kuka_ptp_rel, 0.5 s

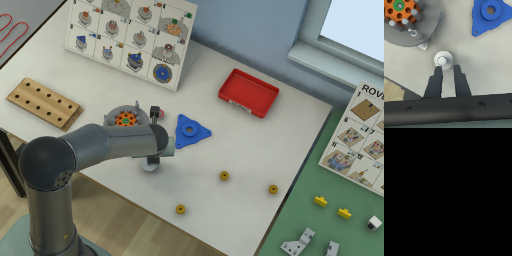R joints 1 3 -11 136 31 31 -71, 420 -20 944, 28 20 -94, 56 -83 -1, 18. Torso joints 471. Base. Camera -184 -446 2303, 46 24 -86, 51 -86 3

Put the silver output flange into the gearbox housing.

PTP_REL {A1 11.98, A2 11.41, A3 -0.41, A4 -3.45, A5 13.29, A6 13.12, A7 -52.97}
